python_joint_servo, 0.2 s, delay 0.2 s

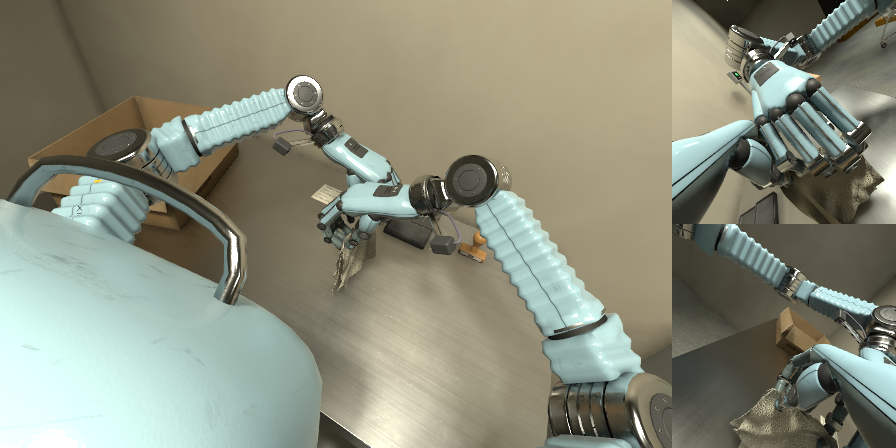R joints 83 44 -46 89 112 -72 -35, 504 66 1051, 0 0 -100, -9 100 0, 1, tips 16 83 124, 25 100 127, 6 102 127, -11 99 123, -27 101 107. L joints 87 57 -56 72 126 -73 -53, 591 67 1053, 0 -1 -100, -9 100 -1, 1, tips 17 -82 124, 24 -100 127, 6 -101 127, -11 -98 122, -27 -100 107. Torso joints 332. Camera 134 -91 1462, 66 33 -68, 51 -85 9
right.servo_j([1.454, 0.772, -0.804, 1.554, 1.946, -1.252, -0.609])
right.gripper.move(0.001)
right.move_thumb(0.016, 0.083, 0.124)
right.move_index(0.025, 0.100, 0.127)
right.move_middle(0.006, 0.102, 0.127)
right.move_ring(-0.011, 0.099, 0.123)
right.move_little(-0.027, 0.101, 0.107)
left.servo_j([1.518, 0.997, -0.982, 1.262, 2.201, -1.268, -0.921])
left.gripper.move(0.001)
left.move_thumb(0.017, -0.082, 0.124)
left.move_index(0.024, -0.100, 0.127)
left.move_middle(0.006, -0.101, 0.127)
left.move_ring(-0.011, -0.098, 0.122)
left.move_little(-0.027, -0.100, 0.107)
torso.move(0.332)

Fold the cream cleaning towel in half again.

right.servo_j([1.457, 0.765, -0.804, 1.553, 1.942, -1.247, -0.604])
right.gripper.move(0.000)
right.move_thumb(0.016, 0.085, 0.124)
right.move_index(0.024, 0.099, 0.126)
right.move_middle(0.006, 0.101, 0.126)
right.move_little(-0.027, 0.102, 0.107)
left.servo_j([1.521, 1.000, -0.980, 1.255, 2.203, -1.280, -0.922])
left.gripper.move(0.000)
left.move_thumb(0.017, -0.084, 0.124)
left.move_index(0.024, -0.097, 0.126)
left.move_middle(0.006, -0.100, 0.127)
left.move_little(-0.027, -0.101, 0.107)
